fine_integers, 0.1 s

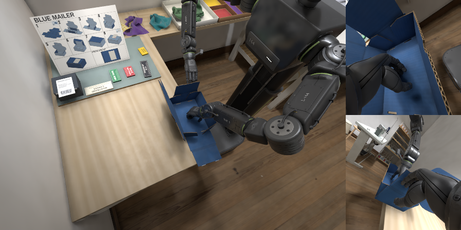R 342 -123 899, 11 39 -92, 25 88 40, 40, tips 13 16 105, 18 68 106, 3 69 106, -11 73 102, -23 73 92. L 388 49 799, -6 17 -98, -31 93 18, 30, tips 13 -18 105, 18 -61 105, 4 -61 105, -10 -62 102, -23 -63 92. Base. Camera 752 354 1597, -28 -41 -87, -90 42 9
34171,-12295,89860,4208,29914,6271,3983,1314,1598,10506,1772,6786,10582,314,6895,10558,-1062,7263,10228,-2286,7300,9227,38837,4949,79885,4930,-30545,-2784,3038,1271,-1783,10471,1772,-6088,10546,369,-6075,10518,-1019,-6204,10203,-2311,-6336,9182,0,0,0

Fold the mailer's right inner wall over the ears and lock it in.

35591,-11278,90857,2237,30010,7717,4161,1214,898,10406,1772,6986,10482,314,6395,10458,-1062,6963,10228,-2386,7200,9227,38756,5261,78823,4931,-30493,-3146,4011,1287,-1792,10473,1850,-8043,10592,370,-6094,10524,-1022,-6193,10203,-2305,-6322,9182,12,-1,0
